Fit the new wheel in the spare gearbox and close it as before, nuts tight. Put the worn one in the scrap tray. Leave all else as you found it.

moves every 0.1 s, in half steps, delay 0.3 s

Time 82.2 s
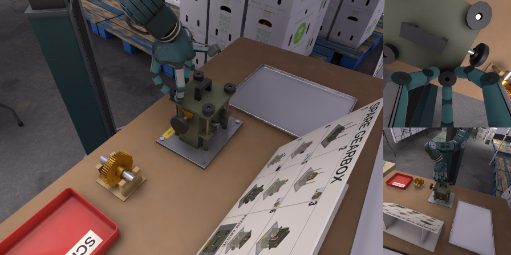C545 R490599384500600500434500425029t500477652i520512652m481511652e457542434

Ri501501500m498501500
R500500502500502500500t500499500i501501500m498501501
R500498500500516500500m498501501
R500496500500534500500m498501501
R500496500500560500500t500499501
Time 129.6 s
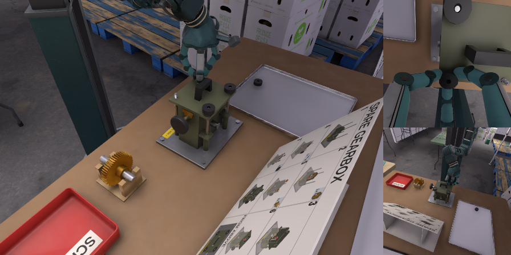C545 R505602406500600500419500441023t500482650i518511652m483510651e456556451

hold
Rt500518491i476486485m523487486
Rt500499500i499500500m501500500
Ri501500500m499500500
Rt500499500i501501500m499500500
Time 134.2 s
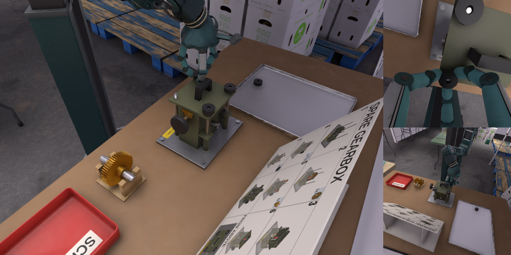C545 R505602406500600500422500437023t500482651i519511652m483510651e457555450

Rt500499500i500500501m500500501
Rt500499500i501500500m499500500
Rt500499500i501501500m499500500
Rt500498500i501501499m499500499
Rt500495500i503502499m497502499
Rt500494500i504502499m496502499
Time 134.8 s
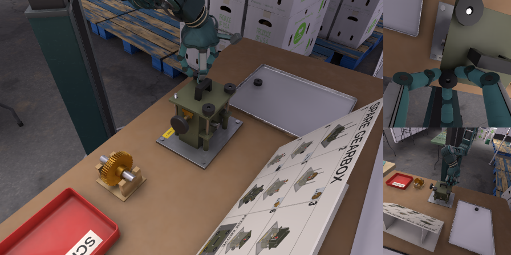C545 R505601406500600500422500437028t500479651i521512653m480511653e457555450

Rt500495501i503502500m496502500
hold
R500500498500504500500i503502501
R500500498500516500500
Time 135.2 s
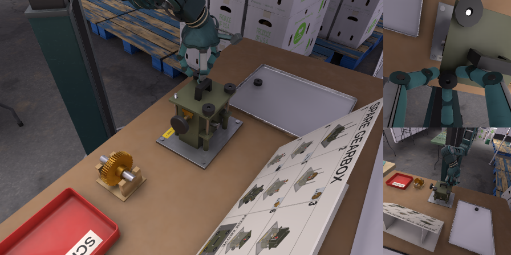C545 R505601406500600500422500438036t500474651i522513651m477513652e457555450

R500500500500534500500t500499500
R500500500500562500500
R500500502500588500500i499500500
R498500504500600500500
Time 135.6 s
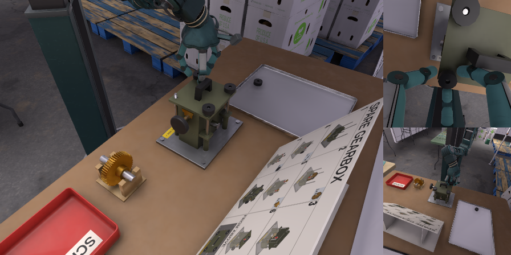C545 R505601405500600500417500445040t500472652i525514652m475514652e456556451

R500498504498602500500
R500498500498602500500
R502500500498594500500
R504500500498558498500
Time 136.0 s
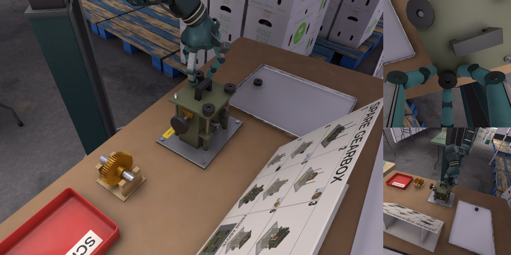C545 R505601406500600501400500509041t500472652i525514652m475514652e450558461

hold
R500500502500502500500
hold
Rt500502500i498499500m502499500
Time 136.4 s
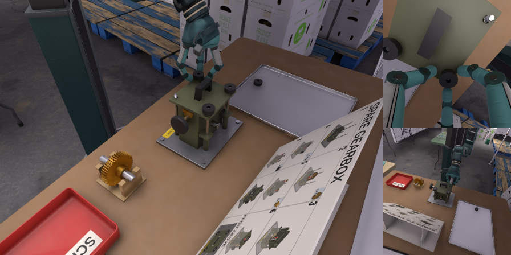C545 R506601406501600500420501560040t500472652i525514652m475514652e448558464

Rt500508500i493496500m507496500
Rt500503499i496497498m504497498
Rt500516493i479488489m521488489
R500500500t500527484i464479473m534480474
Rt500535476i456474459m541476462
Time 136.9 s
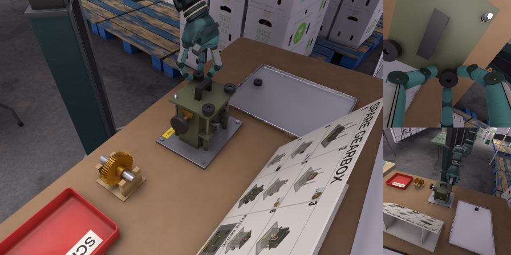C545 R506601406500600500420500559033t500476652i522513653m478512652e448558464

R502498500500494500500t500531479i458476463m538478466
R502498502500464500500m538478465
R500498502500432500500t500531478i458476460m540477462
R500498502502416500500
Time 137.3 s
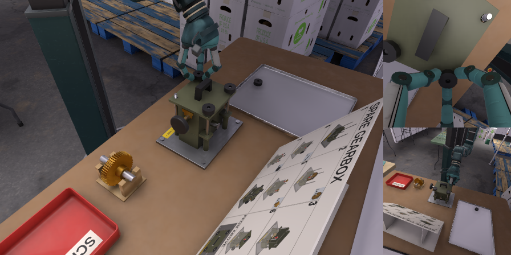C545 R505601405500600500419500559023t500481649i519511651m483510649e448558464

R500498502500414500500
R500498502500414500500
R500498500500414500500
R500498500502414500500
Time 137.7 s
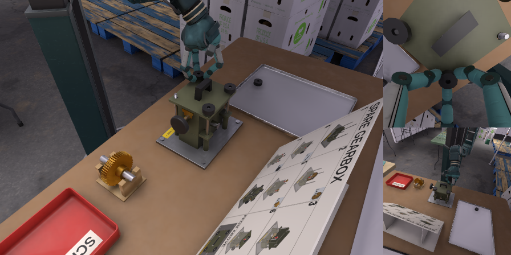C545 R505601406500600500401500512023t500482649i518511650m483510649e451557460

R500498500502422500500
R500498500502452498500
Rt500529481i460478464m539478465
R500498500500498500500i459478464
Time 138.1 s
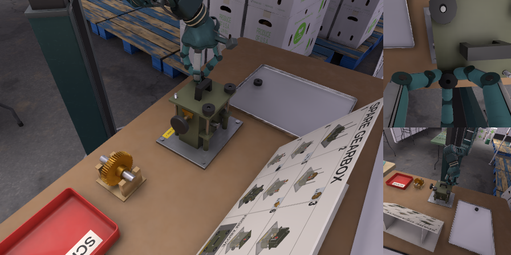C545 R505601406500600500414500449023t500482649i518511650m483510649e456556451

Ri460478464
Rt500521488i469483478m530483478
Rt500507497i488494495m511494495
Rt500499500i500500501m500500501
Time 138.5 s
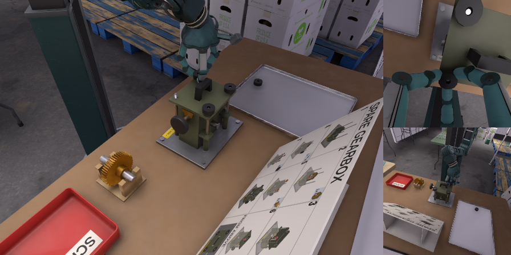C545 R505601406500600500422500438023t500482649i518511650m483510649e457555450

Rt500499500i501500500m499500500
Rt500499499i501500499
Ri500500499m500500499
R500500500500502500500
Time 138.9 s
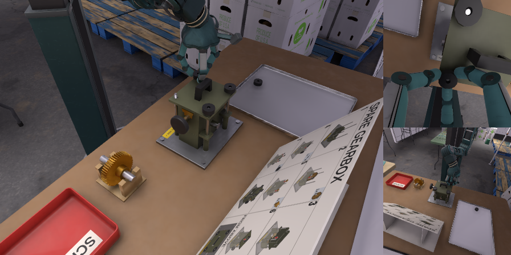C545 R505601406500600500422500438028t500479650i520512652m481511651e457555450

R498500500500516500500
R498500498500534500500m502499499
R498500500500564500500i499499499
R498500500500590500500t500501500
R500500500498600500500
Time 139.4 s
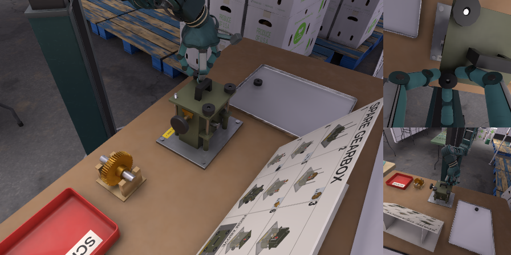C545 R505601406500600500417500445029t500479649i521512651m480512650e456556451

R500500500498600500500
R498500500500600500500
R500500500500594500500t500503499
R500500500498558498500i500500501m502499500
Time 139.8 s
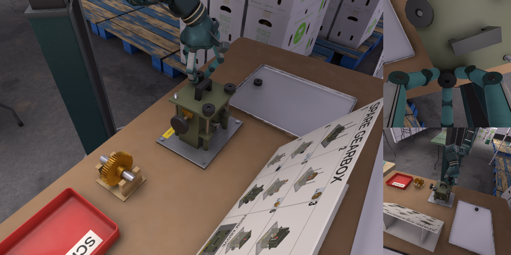C545 R505601406500600500400500509029t500477650i520512650m481511650e450558461

R500500500498520498500t500503499
R500500500
R500500500t500503499
Rt500494503i500500501m497502502
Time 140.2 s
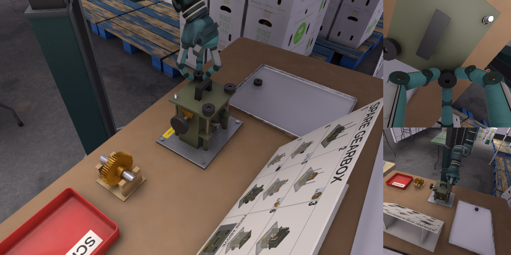C545 R505601406501600500419501559029t500478649i520512651m480511650e448558465

Rt500493503i498499501m496502502
R498500500500494502500
R500500500500464502500i497498501
R502500502500432500500t500500501i499500500m500500501
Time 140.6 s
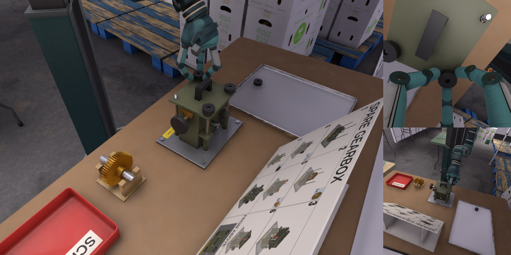C545 R505601405501600500420501559033t500475652i521512652m478512652e448558465

R502500500500418500500t500516494i480489489m520488490
R502500500502414500500t500532483i463479470m537478473
R502500500502414500500t500538473i455474454m543475458
R502498500502414500500t500535476i456475456m540477462
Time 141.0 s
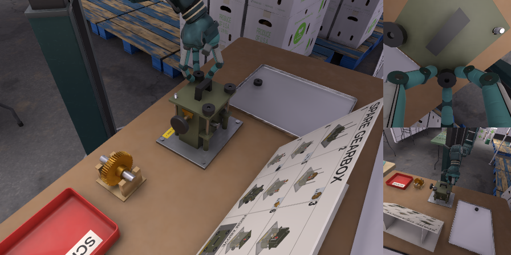C545 R505601406499600499402500521029t500476652i519511652m480511651e450558462

R500498502500414500500i457475458
R500498504500420498500t500533478m541477462
R500498504502452500500
R500498504502484500500
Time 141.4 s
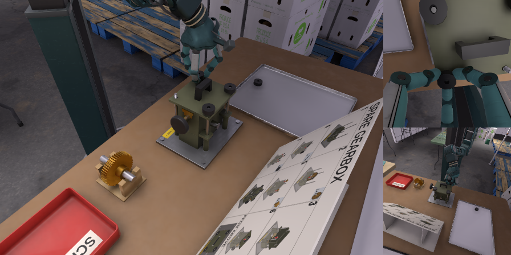C545 R505602405500600500410499456023t500480650i516509651m483510650e455556453

hold
hold
Rt500518491i474485483m524486485
Rt500499500i499500500m501500500
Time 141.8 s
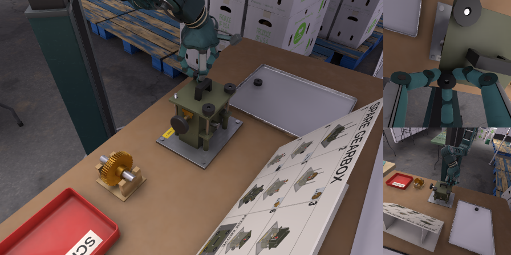C545 R505602405500600500422500437023t500480650i516510651m483510650e457555450

Ri501500500m499500500
Rt500499500
R500500502t500499499i500500499m499500499
Rt500499500
R498500500500510500500
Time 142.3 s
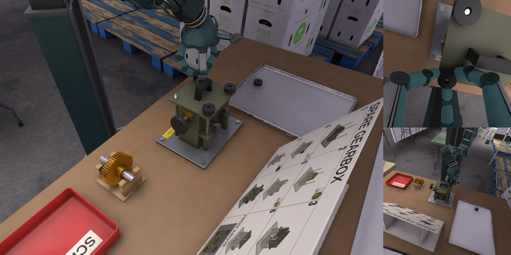C545 R505601406500600500422500437028t500478650i520511652m481511651e457555450

R498500498500524500500t500501500i498499499
R498500498500548502500
R498500500500578502500i498499499
R500500502498596500500i498499499
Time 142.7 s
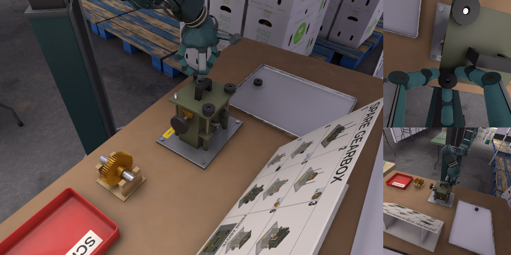C545 R505601406500600500417500444030t500477650i520512651m480511650e456556451

R500498502498600500500t500502500
R500498502498602500500m501500501
R498500500498602500500t500503499
R500500500498578498500
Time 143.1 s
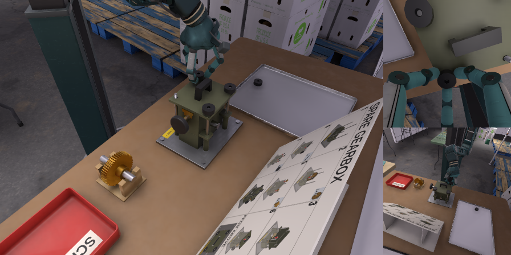C545 R505601406499600501400499508029t500477650i519511651m480512650e451557460

R500498500498536498500
Rm501499499
Rt500502499
R500500502500500500500i498499500
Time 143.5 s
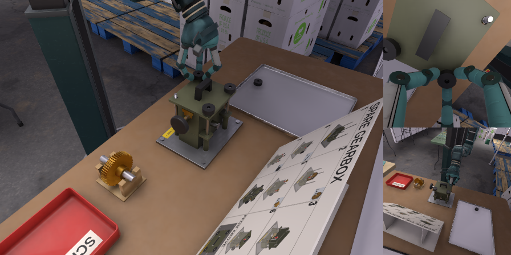C545 R505601405500600500419500559029t500478650i519511651m479512651e448558464

hold
Rm502499499
hold
Rt500503499
R498500502
hold
Rm502499499
Rt500503498
hold
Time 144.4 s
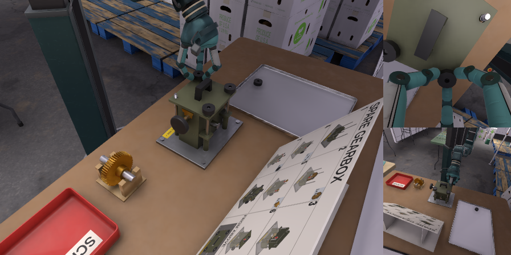C545 R505601406500600500420500559028t500477650i519511651m480511650e448558465

Rt500503499i493496497m505497498
Rt500518493i474485484m523486487
Rt500531482i460477466m538478470
Rt500529483i464479470m534480473
R498500500500494500500t500526485i466480473m531482477
R498498500500464500500t500529482i462478468m534480472
R498498500500432502500t500533478i459476462m538478466
R498500500500416500500t500534476i458475459m539477464
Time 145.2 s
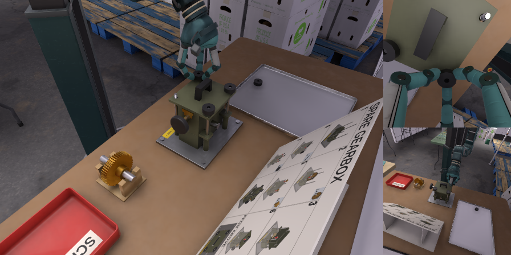C545 R505601406500600500419500559023t500479650i517510651m483510649e448558465

R498500500500414500500
R498498500502414500500t500533477
R500498498502412500500
R500498498502412500500
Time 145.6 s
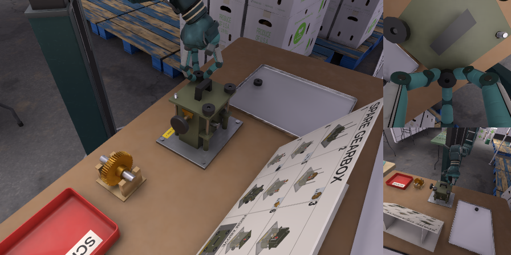C545 R505601406500600500401500513023t500480649i517510650m483510649e450557460

R500498500500420500500
R500498500502450500500
R500498500502482500500t500531480i459476462m537479468
Rt500526485i464478470m532481475
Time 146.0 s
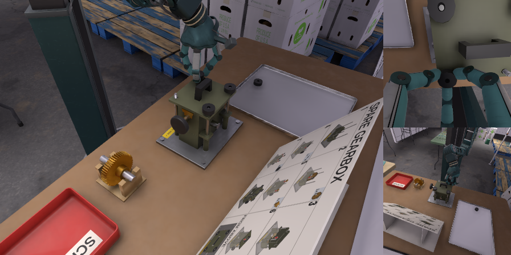C545 R505601406500600500413500450023t500480649i517510650m483510649e456556451

Rt500523488i468480475m528484480
Ri468480475
Rt500523487i468480475
hold
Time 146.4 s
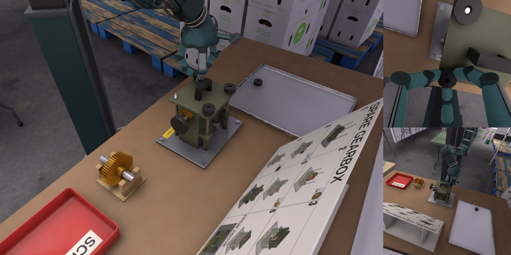C545 R505601406500600500422500437023t500480649i517510651m483510649e456555450

R502498500
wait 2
Rt500512495i482489490m516491492
Rt500501500i499500500m501500500
Rt500499500i501500500m499500500
R500500498t500499500i501500500
Rt500499499m500500499
hold
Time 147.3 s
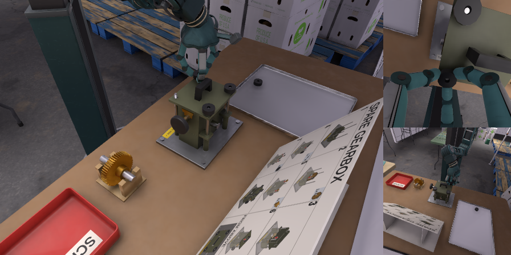C545 R505601406500600500422500438026t500478650i519511651m482511650e457555450

R500500500500510500500i500500499
R500500500500524500500
R500500502500548500500
R500500502500578500500
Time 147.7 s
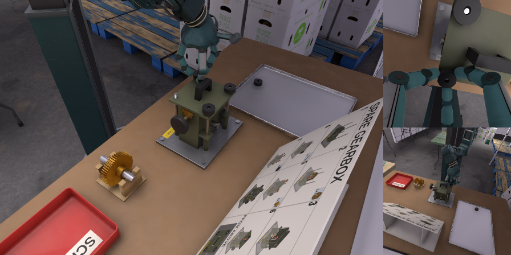C545 R505601405500600500420500440029t500477650i519511651m480511650e456556450

R500500502500596500500
R498500502500600500500
R500500502498600500500t500501500m502499499
R500500500498602500500
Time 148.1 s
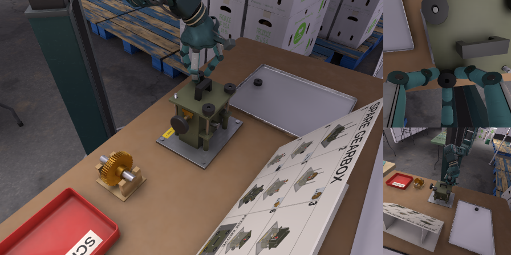C545 R505601405500600501401500489029t500477650i520512651m480511650e452557457

R500498500498578498500m501500500
R502498500498536498500t500502500
hold
Rt500501500i499499500
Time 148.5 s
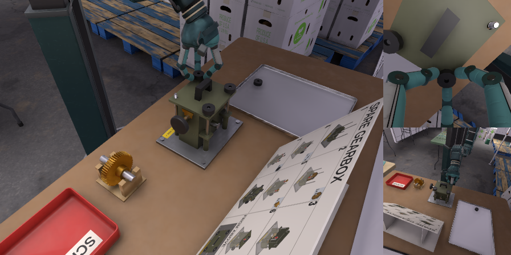C545 R505601406500600500417500556029t500477650i520512651m481511650e448558464

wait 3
R500502502i498499500
Rt500500499m502499499
hold
hold
R500502500t500505499i488493495m509495497
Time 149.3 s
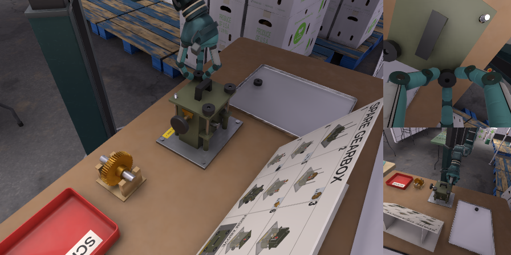C545 R505601406500600500419501559029t500477650i520511651m481511650e448558465

Rt500516494i475486485m521488489
Rt500525488i466480475m531482479
Rt500528484i464479470m533481474
R502500500500482500500t500524487i468482476m529483479
R502500500500446500500t500528483i465480471m532481475
R502500500502422502500
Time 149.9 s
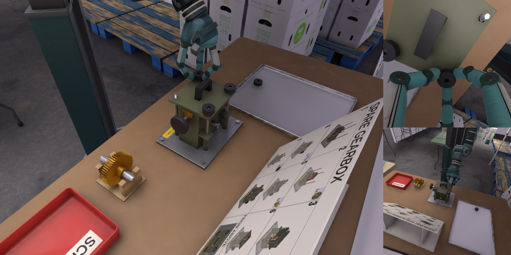C545 R505601406500600500419500559023t500479650i517510651m483510649e448558465

R502502500502416500500
R502502500500414500500t500531480i462477465m535479469
R502502500500414500500t500534477i459476460m538477464
R502502502502414500500i459476460
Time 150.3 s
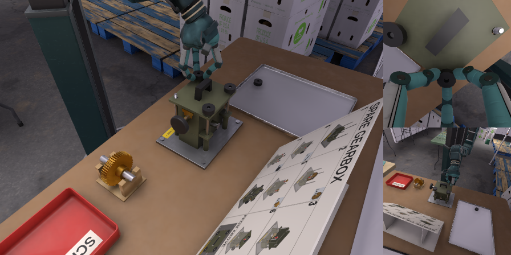C545 R505601406500600500402500520023t500479649i517510651m484509649e450558461

R502502502502414502500i459476460
R502500502502434502500i459476460m538477465
R502500502502468500500
R502502504500492500500
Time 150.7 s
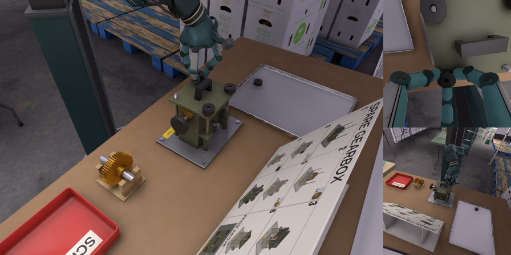C545 R505601405500600500410500457023t500479649i517510650m484509649e455556452

hold
hold
Rt500519490i476485484m522487485
Rt500501500i499500500m501500500
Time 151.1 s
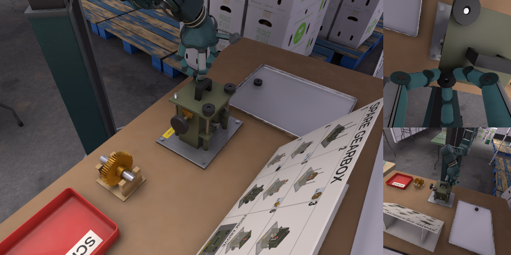C545 R505601405501600500422500437023t500479649i517510650m484509649e456555450

Rt500499500i501500500m499500500
Rt500498500i501500500
R502502502500510502500
R502502502500524502500m501499500
R500502502500550502500
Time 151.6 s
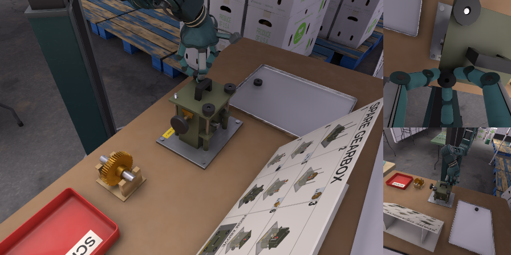C545 R505601406501600500422501437027t500478650i519511651m481511650e457555450

R500502502500580500500t500502500i498499499m502499499
R500500502500598500500m503498499
R500500502500602500500
R500500502498602500500i497498499m503498499
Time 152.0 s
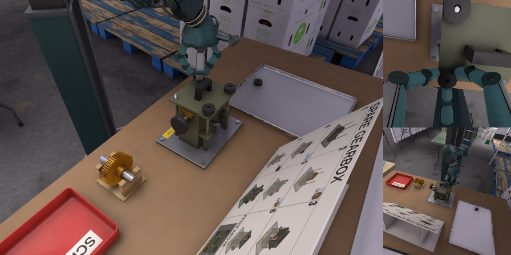C545 R505601406500600500408500461029t500477650i520511651m480511650e454557455

R498500502498604500500t500502499
R500500500498580500500i496498498m503499498
R500498500498538500500
hold
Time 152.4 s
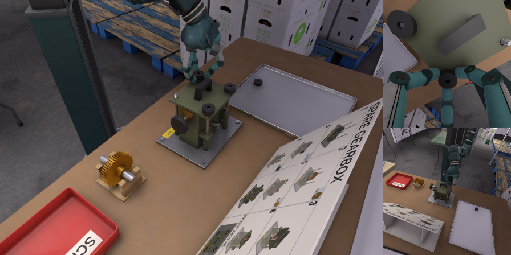C545 R505601406500600501407499536028t500478650i520512651m482511650e449558463

Rt500503499i495497498
R502500502
hold
hold
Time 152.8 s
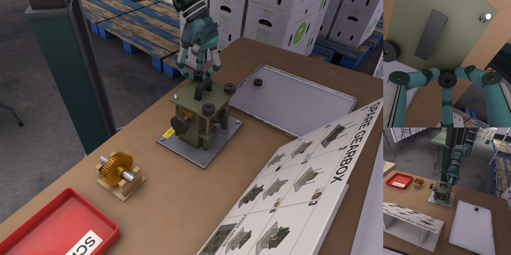C545 R505601406500600500420500559028t500478650i520512651m482511649e448558464

Rt500510496i483490491m513492494
Rt500524488i466481476m530483480
Rt500534477i456475458m540477463
R500498502i457475459
R500498502500480500500i458476460
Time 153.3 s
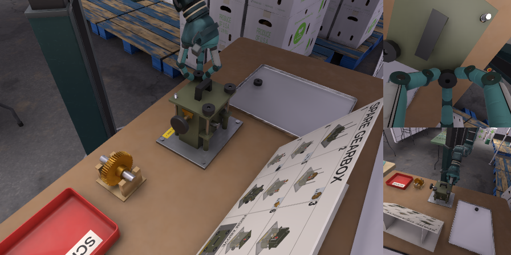C545 R505601406500600500420500559025t500480649i519511651m483510649e448558464

R500498502500446500500t500532478
R498498502502422500500
R498498502502416500500
R498500502500414500500
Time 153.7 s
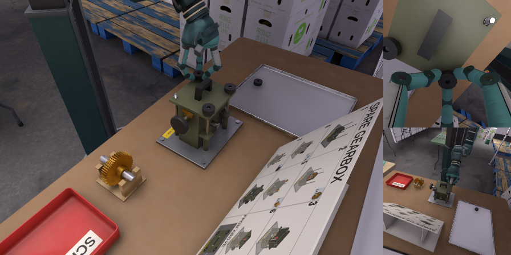C545 R505601405500600500410500543023t500481649i518510650m483510649e449558463

R498500502500414500500
R498500502502414500500
R498500500502414500500
R498498500502434500500
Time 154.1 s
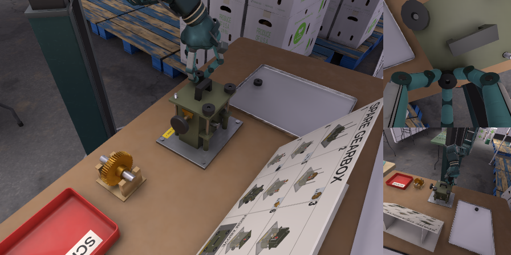C545 R505601406500600499402499480023t500481649i518510650m483510649e453557457

R498498500502470500500
R498498500500494500500t500530480i460478464m538478466
Rt500525485i465480472m534481474
Rt500523487i467482475m532482477
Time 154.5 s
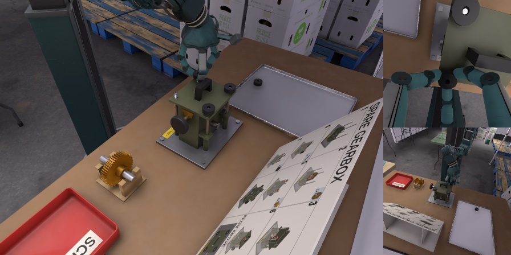C545 R505601406500600500422500438023t500481649i518510650m483510649e457555450

Rt500512494i481490489m518490490
Rt500501500i499500500m501500500
R498500500t500499500i501500500m499500500
Rt500499500
R498500500500508500500t500500499
R500500500500522500500
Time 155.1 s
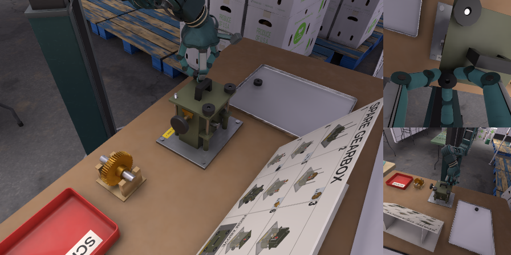C545 R505601406500600500422500438027t500479650i520511651m481511650e457555450

R500500500500548500500
R498500500500578500500
R500498502500596500500
R502498502498602500500t500502499
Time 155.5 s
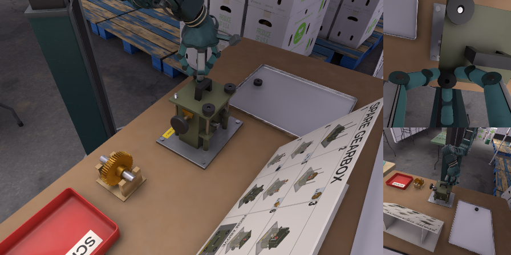C545 R505601405500600500411500454029t500478649i520512651m481511650e455556452

R500500500498602500500t500503499
R498502502500602500500
R500500502498578498500t500503499
R500498500498536498500
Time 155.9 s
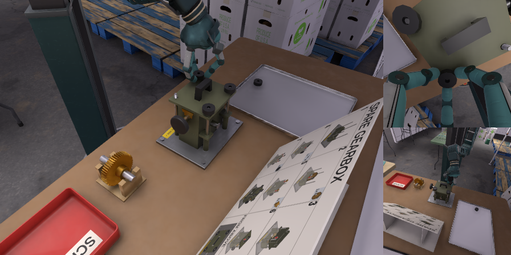C545 R505601406499600501404499528028t500478649i520512651m481511650e450558462

R500500500
hold
hold
Rt500505499i489494495m508495497
